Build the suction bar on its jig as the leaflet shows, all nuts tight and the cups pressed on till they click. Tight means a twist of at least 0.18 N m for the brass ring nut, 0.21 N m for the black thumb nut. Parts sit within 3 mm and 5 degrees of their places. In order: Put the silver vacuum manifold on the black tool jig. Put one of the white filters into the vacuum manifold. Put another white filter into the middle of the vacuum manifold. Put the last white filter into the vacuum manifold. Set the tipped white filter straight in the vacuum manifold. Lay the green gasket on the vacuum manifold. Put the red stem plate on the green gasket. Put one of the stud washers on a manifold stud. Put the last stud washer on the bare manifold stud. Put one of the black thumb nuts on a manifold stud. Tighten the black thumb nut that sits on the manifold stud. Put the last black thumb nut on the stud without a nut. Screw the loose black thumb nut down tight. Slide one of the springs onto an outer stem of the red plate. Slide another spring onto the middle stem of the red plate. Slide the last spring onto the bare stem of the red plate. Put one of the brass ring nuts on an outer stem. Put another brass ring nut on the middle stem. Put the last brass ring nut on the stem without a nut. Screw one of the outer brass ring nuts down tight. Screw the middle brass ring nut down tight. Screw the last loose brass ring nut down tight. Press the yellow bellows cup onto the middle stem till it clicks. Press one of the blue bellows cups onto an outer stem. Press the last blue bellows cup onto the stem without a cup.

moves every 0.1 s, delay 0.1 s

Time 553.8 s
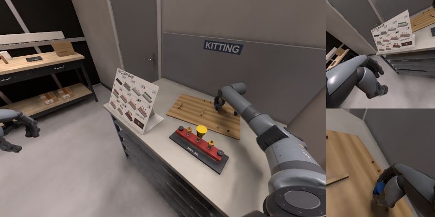C539 R597626422499600501505499600034t517520623i526571625m506572625r487541567e590577308 L396568304500600501500501400032t517478624i526429624m506429624r487460567e385521189 E483538

Rt500504500i499494500m500495500
Rt500504500i499494500m500495500
Rt500504500i499494500m500495500
Rt500507499i500495499m500497499r500500499
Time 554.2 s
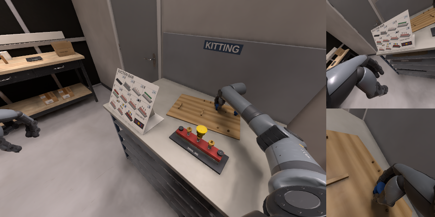C539 R597626422499600501505499600026t517523624i525565625m506567625r487541567e590577308 L396568304500600501500501400032t517478624i526429624m506429624r487460567e385521189 E483538

Rt502523494i499489496m500490496r500500497
Rt504537485i499482492m500484492
Rt505540482i498480491m500482491r500500497
Rt506540482i498478491m500480491r500500497
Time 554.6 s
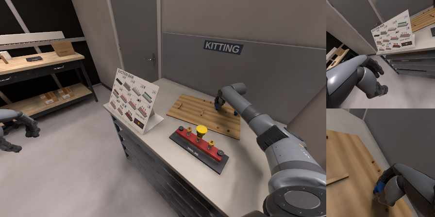C539 R597626422499600501505499600019t516527623i525562624m506564624r487541564e590577308 L396568304500600501500501400032t517478624i526429624m506429624r487460567e385521189 E483538

Rt506538483r500500497
Rr500500497
Rr500500497
hold
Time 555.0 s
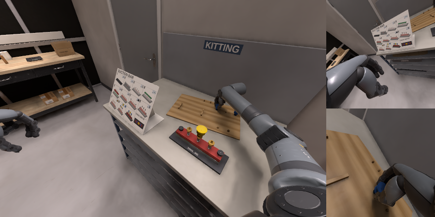C539 R597626422499600501505499600020t516527623i525563625m506565625r487541561e590577308 L396568304500600501500501400032t517478624i526429624m506429624r487460567e385521189 E483538

Rm500479490r500501497
hold
R501500500
Rt507540482r500501499
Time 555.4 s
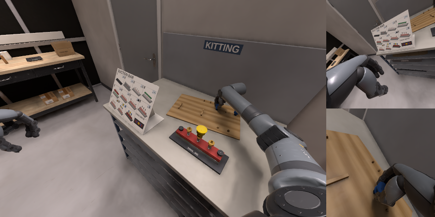C539 R597626422499600501505499600021t516526623i525563625m506566625r487542557e590577308 L396568304500600501500501400032t517478624i526429624m506429624r487460567e385521189 E483538

hold
R501500500
hold
hold
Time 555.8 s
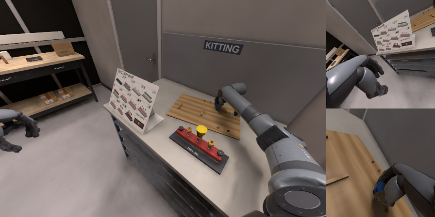C539 R597626422499600501505499600021t517526623i525563625m506565625r486542557e590577308 L396568304500600501500501400032t517478624i526429624m506429624r487460567e385521190 E483538

R500496500
R500492500
R501488500
R500486499
R498483496500496500500
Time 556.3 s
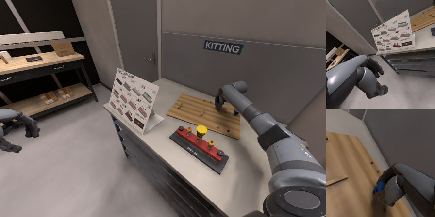C539 R597623422499600501505499600021t517526623i525563625m506565625r486542557e591576308 L396568304500600501500501400032t517478624i526429624m506429624r487460567e385521189 E483538

R496479492500491500500
R493474486500486500500e518489488
R490472479500482500500
R488473473500481500500
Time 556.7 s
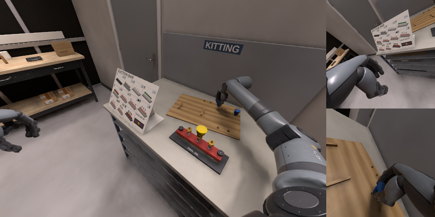C539 R595613417500600501490499599021t517526623i525563625m506565625r486542557e599572302 L396568304500600501500501400032t517478624i526429624m506429624r487460567e385521189 E483538

R485476469499481501500
R483479466499481501500
R483481465499481501500
R482483462499481500500
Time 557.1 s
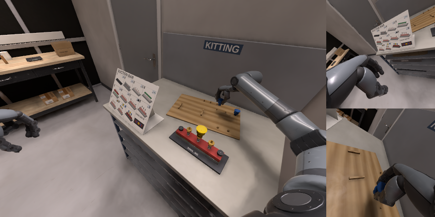C539 R589604406500600502465498594021t517526623i525563625m506565625r486542557e606569295 L396568304500600501500501400032t517478624i526429624m506429624r487460567e385521190 E483538

R481485460499481500500
R480487459499481501500
R480489458499481501500
R480490458499481501500
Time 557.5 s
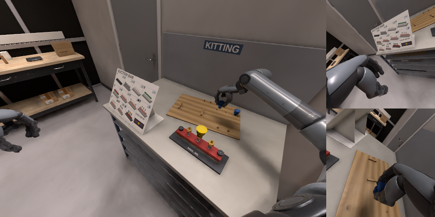C539 R581597389500600502440499580021t517526623i525563625m506565625r486542557e613565284 L396568304500600501500501400032t517478624i526429624m506429624r487460567e385521190 E483538

R479491458499481501500
R479493458499481500500
R480495458499481500500
R480496459499481500500
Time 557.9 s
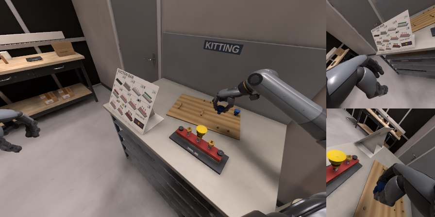C539 R572593371500600502420499560021t517526623i525563625m506565625r486542557e617566274 L396568304500600501500501400032t517478624i526429624m506429624r487460567e385521190 E483538

R481497459498481501500
R482498461498481501500
R482499463499481500500
R483502465499481500500
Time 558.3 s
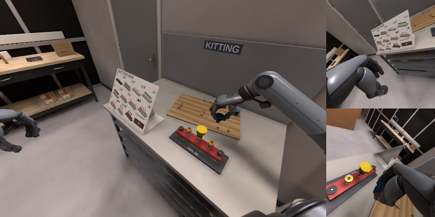C539 R564591353500600501407499536021t517526623i525563625m506565625r486542557e618571268 L396568304500600501500501400032t517478624i526429624m506429624r487460567e385521190 E483538

R484504467499482500500
R486506471499481500500
R488508475499481501500e500501498
R491510482499484501500e500501499
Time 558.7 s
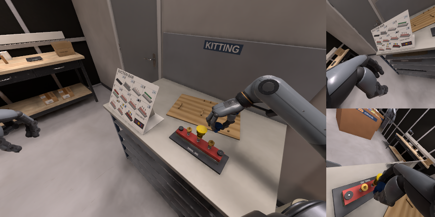C539 R557593339500600502400500508021t517526623i525563625m506565625r486542557e618575265 L396568304500600501500501400032t517478624i526429624m506429624r487460567e385521190 E483538

R494510488499487500500
R497506494499492500500
R499502498
hold
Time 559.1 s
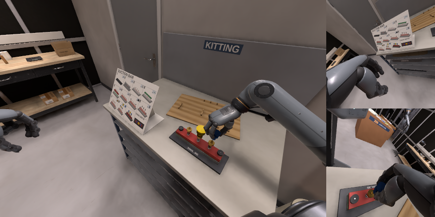C539 R554597333500600501401500488021t517526623i525563625m506565625r486542557e617575265 L396568304500600501500501400032t517478624i526429624m506429624r487460567e385521189 E483538

hold
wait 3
R499504500
R498508499
R498509499
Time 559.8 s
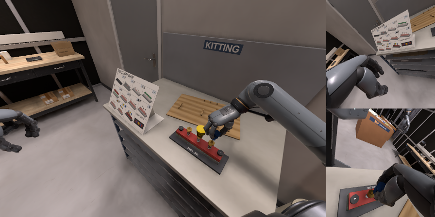C539 R554597333500600500401500488021t517526623i525563625m506565625r486542557e617575265 L396568304500600501500501400032t517478624i526429624m506429624r487460567e385521189 E483538

R500507499
R501504500
R501501500
hold
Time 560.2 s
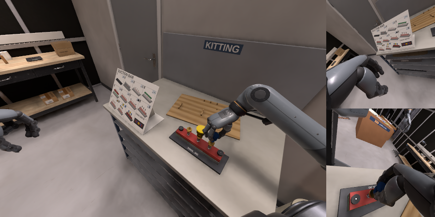C539 R553600333500600500401500488021t517526623i525563625m506565625r486542557e617576264 L396568304500600501500501400032t517478624i526429624m506429624r487460567e385521189 E483538

R500500501
R499500501
R498500500
R499500499
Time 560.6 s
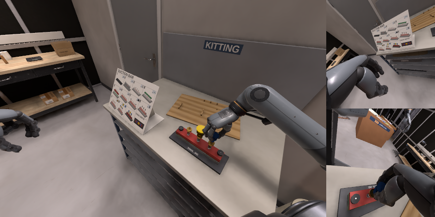C539 R553600333499600500401500488021t517526623i525563625m506565625r486542557e617576264 L396568304500600501500501400032t517478624i526429624m506429624r487460567e385521190 E483538

R500500498
hold
R501500500
R501501500
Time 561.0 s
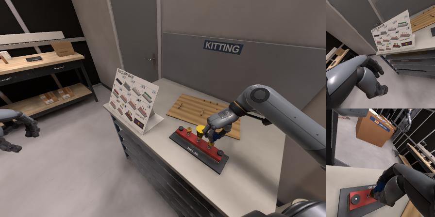C539 R553600333500600500401500488021t517526623i525563625m506565625r486542557e617576264 L396568304500600501500501400032t517478624i526429624m506429624r487460567e385521189 E483538

R500502500
hold
hold
hold
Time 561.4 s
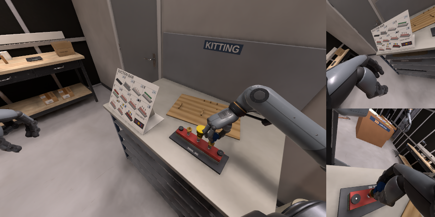C539 R553601333500600500401500488021t517526623i525563625m506565625r486542557e617576264 L396568304500600501500501400032t517478624i526429624m506429624r487460567e385521189 E483538

R500503500
R500507500
R500508500
R500510500
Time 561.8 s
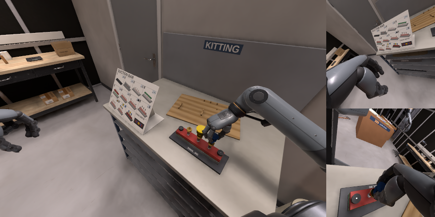C539 R553602333499600501401499488021t517526623i525563625m506565625r486542557e617577264 L396568304500600501500501400032t517478624i526429624m506429624r487460567e385521190 E483538

R500513500500500500500
R500515500
R500515500
R501514501
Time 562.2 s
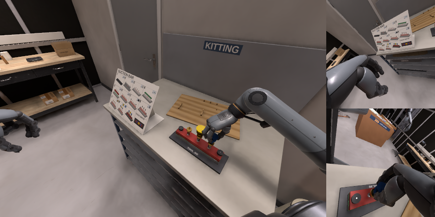C539 R553603334499600502401500489021t517526623i525562624m506565624r486542557e617577264 L396568304500600501500501400032t517478624i526429624m506429624r487460567e385521190 E483538

R501509501
R501504501
R501500501
R501496500
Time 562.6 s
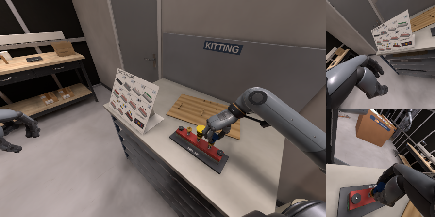C539 R553603333500600501401500489021t517525623i525562624m506565624r486542557e617577264 L396568304500600501500501400032t517478624i526429624m506429624r487460567e385521190 E483538

R500496500
hold
hold
L500500500
R500497500
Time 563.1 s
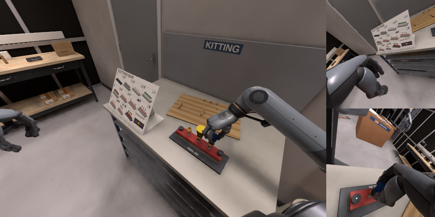C539 R553602333499600501401499488021t517525623i525563625m506565624r486542557e617577263 L396568304500600501500501400032t517478624i526429624m506429624r487460567e385521189 E483538

R501498500
R500500500t503532489i499483494m500484494
Rt501511497i500494498m500494498 L499500498
R500500500t500499500i500501500m500501500 L500500499
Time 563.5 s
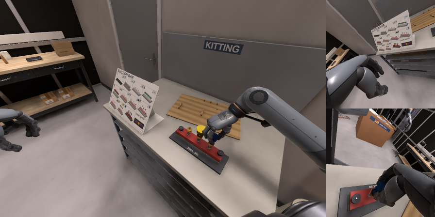C539 R553602333499600501401499488021t517525623i525563625m506565624r486542557e617577263 L396568304500600501500501400032t517478624i526429624m506429624r487460567e385521190 E483538

Rt500499500i500501500
Rt500499500i500502500m500502500
Rt500498500i500502500m500502500
Rt500496500i501507500m500505500r500499501
Rt500491500i501513500m500511500r500499505
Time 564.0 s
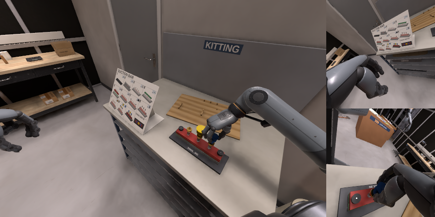C539 R553602333499600501401499488027t517522624i525566625m506568625r486542557e617577263 L396568304500600501500501400032t517478624i526429624m506429624r487460567e385521190 E483538

Rt500493500m500509500r500498506
Rt500496500r500498506
Ri500502500r500499505
hold
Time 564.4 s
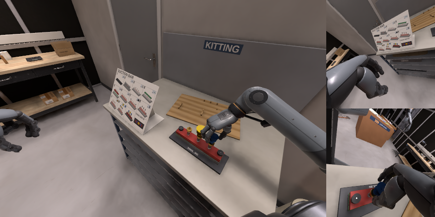C539 R553602333499600501401499488046t517515624i526578625m506578625r487540563e617577263 L396568304500600501500501400032t517478624i526429624m506429624r487460567e385521190 E483538

Rr500501502
hold
Rr500500501
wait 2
R500487500
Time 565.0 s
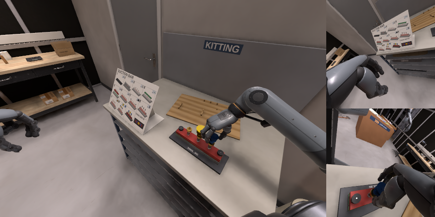C539 R553602333499600501401500488046t517515624i526578625m506578625r487540567e617577263 L396568304500600501500501400032t517478624i526429624m506429624r487460567e385521190 E483538

R501475501500501500500t500499500i500502500m500502500
R504476504500505500500
R507485507500511500500
R513490513500515500500t500499500
